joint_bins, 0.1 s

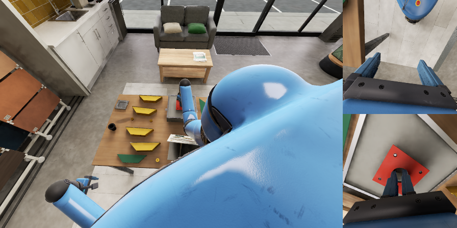R joints 37 22 80 0 -101 -38, 470 -507 85, 0 0 -100, -2 100 0, 15. L joints 15 -8 116 0 -109 33, 371 294 85, 0 0 -100, -75 66 0, 94. Torso joints 758. Base. Camera 83 -46 854, 41 -36 -84, -66 -75 0

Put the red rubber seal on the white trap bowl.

128 128 126 128 130 128 49 128 128 128 128 128 128 255 128 128 128 128
